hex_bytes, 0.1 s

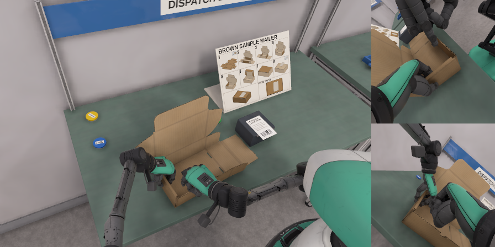R 52 828 475, -32 89 33, -62 -46 64, 0, tips 21 44 81, 17 48 125, 6 43 74, -10 40 66, -22 39 60. L -18 911 523, -4 100 -3, -89 -5 -46, 4, tips 16 -39 123, 21 -58 125, 4 -57 125, -11 -56 120, -27 -54 109. Base. Camera 1834, 5 74 67, 100 -7 0

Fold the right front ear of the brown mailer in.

7B97907C182484975BFFF8008008008008008008008008008008008008008008007FA83A805801800817FF0800800800800800800800800800800800800800800800800800800
